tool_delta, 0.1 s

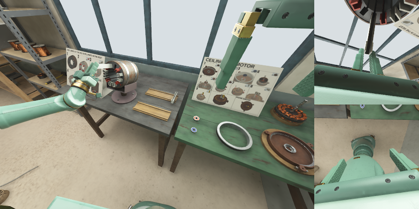R 166 92 141, 0 100 0, 99 0 -16, 110. L -321 233 524, 21 -35 91, -92 24 31, 15. Base. Camera 529, 0 70 71, 100 0 0

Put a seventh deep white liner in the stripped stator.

R500500500 L506500504500500500485 B500500500
